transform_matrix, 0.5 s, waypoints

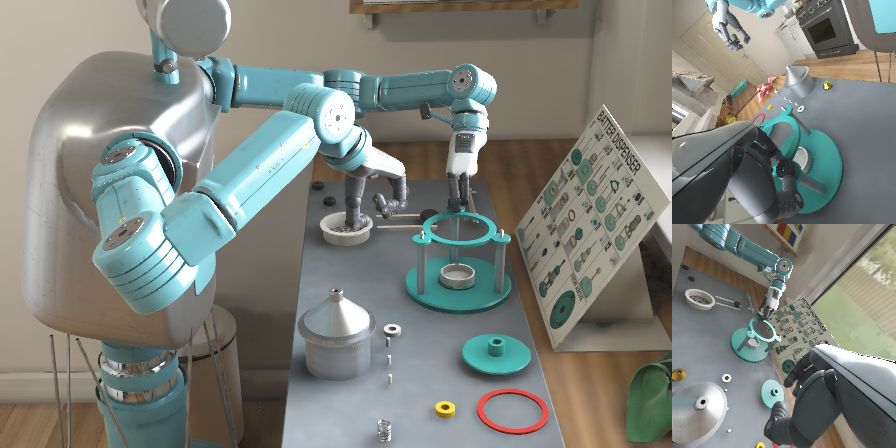R 450 -291 273, 0 0 -100, 77 64 0, 13, tips 17 27 106, 17 67 108, 6 43 74. L 599 58 127, 0 0 -100, 14 99 0, 9, tips 18 -29 106, 18 -63 108, 6 -44 66. Base. Camera 437 -1473 865, -3 89 -45, 100 2 -3
right matrix: -0.640 0.768 0.001 0.450 0.768 0.640 -0.001 -0.291 -0.001 0.000 -1.000 0.273; gripper: 0.013; thumb: 0.017 0.027 0.106; index: 0.017 0.067 0.108; middle: 0.006 0.043 0.074
left matrix: -0.991 0.137 -0.004 0.599 0.137 0.991 0.001 0.058 0.005 0.001 -1.000 0.127; gripper: 0.009; thumb: 0.018 -0.029 0.106; index: 0.018 -0.063 0.108; middle: 0.006 -0.044 0.066
base: 0.000 0.000 0.000

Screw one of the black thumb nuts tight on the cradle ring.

right matrix: -0.641 0.768 0.001 0.450 0.768 0.641 0.000 -0.291 0.000 0.001 -1.000 0.272; middle: 0.006 0.044 0.074
left matrix: -0.869 0.495 0.000 0.599 0.495 0.869 0.003 0.057 0.001 0.003 -1.000 0.127; gripper: 0.010; thumb: 0.018 -0.028 0.107; index: 0.018 -0.064 0.108; middle: 0.006 -0.044 0.065
